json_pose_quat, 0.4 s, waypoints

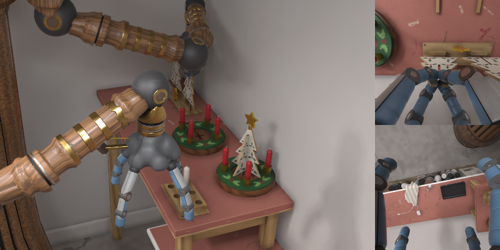R 677 -40 343, 0 0 -100, 0 100 0, 195, tips 0 -110 179, 109 0 179, 0 109 179, -109 0 179. L 163 879 176, -2 -3 -100, -98 -21 2, 6, tips 0 14 177, 11 3 178, -2 -12 177, -13 -2 177. Base. Camera 1312 -848 1147, -48 72 -51, 82 57 3
{"right": {"position": [0.677, -0.040, 0.343], "rotation": [0.001, 0.000, -1.000, 0.001], "gripper": 0.195, "thumb": [0.000, -0.110, 0.179], "index": [0.109, 0.000, 0.179], "middle": [0.000, 0.109, 0.179], "ring": [-0.109, 0.000, 0.179]}, "left": {"position": [0.163, 0.879, 0.176], "rotation": [0.015, 0.778, -0.628, 0.002], "gripper": 0.006, "thumb": [0.000, 0.014, 0.177], "index": [0.011, 0.003, 0.178], "middle": [-0.002, -0.012, 0.177], "ring": [-0.013, -0.002, 0.177]}, "base": [0.000, 0.000, 0.000]}

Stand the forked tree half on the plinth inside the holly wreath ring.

{"right": {"position": [0.677, -0.041, 0.343], "rotation": [0.000, 0.000, -1.000, 0.000]}, "left": {"position": [0.166, 0.870, 0.218], "rotation": [0.012, 0.776, -0.631, 0.002], "gripper": 0.000, "thumb": [0.000, -0.001, 0.168], "index": [-0.012, -0.001, 0.162], "middle": [0.002, 0.010, 0.162], "ring": [0.008, 0.002, 0.163]}}
